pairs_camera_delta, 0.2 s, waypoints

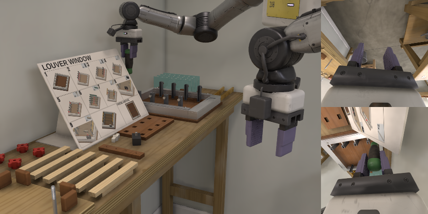R -128 -214 1494, -2 96 26, -89 -14 43, 29. L 199 66 672, 0 96 28, 66 21 -73, 52. Base. Camera 453, 0 -96 -28

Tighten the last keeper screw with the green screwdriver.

R: position x=+1 y=-2 z=-1 rotation rx=+0.5 ry=-26.2 rz=-7.2 grip=-9 | L: position x=+0 y=+0 z=+0 | base forward=+0 left=+0 turn_left=+0.0
